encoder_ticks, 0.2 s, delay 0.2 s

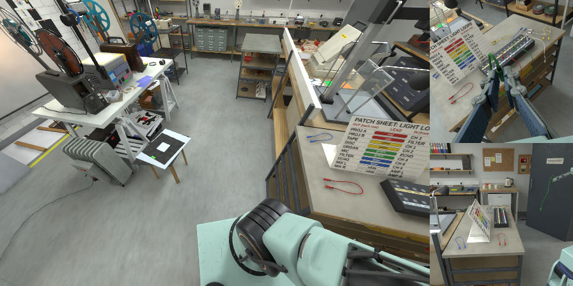R joints 153 32 18 68 51 79 -94, -276 -544 1355, 51 -70 -50, -81 -59 0, 10. Torso joints 455. Base. Camera -5 123 1588, 64 -10 -76, -16 -99 0
3791,2416,2258,2823,2630,2943,979,10,455,0,0,2048

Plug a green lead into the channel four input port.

3791,2414,2258,2826,2630,2941,979,0,455,-48,15,2048
